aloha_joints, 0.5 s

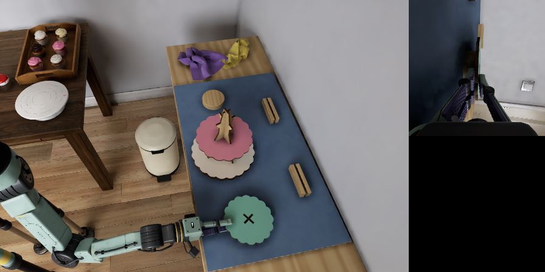R joints -105 -21 123 113 36 -42 -103, 849 -190 45, 99 3 -13, 13 1 99, 7. Torso joints 618. Base. Camera 716 -473 999, 11 55 -82, 98 -19 0
[-1.824, -0.373, 2.149, 1.972, 0.634, -0.730, -1.797, 0.06, 0.618, 0.000, 0.000, 0.000]

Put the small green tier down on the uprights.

[-1.808, -0.362, 2.139, 1.966, 0.659, -0.695, -1.825, 0.00, 0.617, 0.000, 0.000, 0.000]
